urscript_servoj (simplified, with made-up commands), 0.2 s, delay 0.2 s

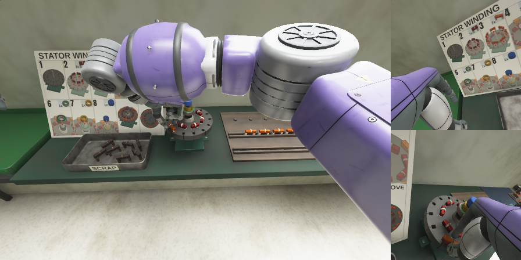R joints 134 -5 -97 73 72 -111 128, 560 55 103, 3 -3 -100, 58 -81 4, 4, tips 15 33 124, 16 60 126, 6 45 63, -10 43 56. L joints 151 83 -93 111 73 -88 50, 495 418 204, 0 0 -100, -91 -42 0, 21, tips 15 -22 124, 15 -71 125, 6 -43 74, -10 -40 66. Torso joints 306. Base. Head -3 41. Camera 202 -4 385, 75 -3 -66, -4 -100 0
right: servoj([2.3460, -0.0874, -1.7000, 1.2817, 1.2518, -1.9308, 2.2267])
right: rq_move(244)
right: set_thumb([0.015, 0.033, 0.124])
right: set_index([0.016, 0.060, 0.126])
right: set_middle([0.006, 0.045, 0.063])
right: set_ring([-0.010, 0.043, 0.056])
left: servoj([2.6315, 1.4418, -1.6172, 1.9336, 1.2666, -1.5342, 0.8804])
left: rq_move(200)
left: set_thumb([0.015, -0.022, 0.124])
left: set_index([0.015, -0.071, 0.125])
left: set_middle([0.006, -0.043, 0.074])
left: set_ring([-0.010, -0.040, 0.066])
set_torso([0.306])
set_base([0.000, 0.000, 0.0000])
set_head([-0.0439, 0.7159])

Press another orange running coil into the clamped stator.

right: servoj([2.4291, -0.0398, -1.6332, 1.3217, 1.2715, -1.9705, 2.1307])
right: rq_move(234)
right: set_thumb([0.015, 0.031, 0.124])
right: set_index([0.015, 0.064, 0.126])
right: set_middle([0.006, 0.044, 0.067])
right: set_ring([-0.010, 0.042, 0.060])
left: servoj([2.6320, 1.4411, -1.6169, 1.9353, 1.2663, -1.5357, 0.8823])
left: rq_move(201)
